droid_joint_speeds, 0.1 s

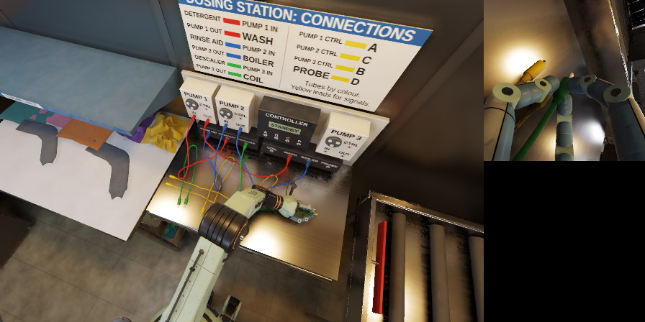R joints 7 46 95 88 -59 22, 558 -287 936, 19 -89 -41, -77 -40 50, 11, tips 0 -15 146, 11 5 145, -12 7 146. Torso joints 280. Base. Camera 199 -141 1909, 44 20 -88, 38 -93 -2

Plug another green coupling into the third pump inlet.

[0.04, -0.21, 0.23, -0.38, 0.14, 0.02, 1.00, 0.000, 0.017, -0.008, 0.000, 0.000, 0.000, 0.000, 0.000, 0.000, 0.000, 0.000, 0.000, 0.00]
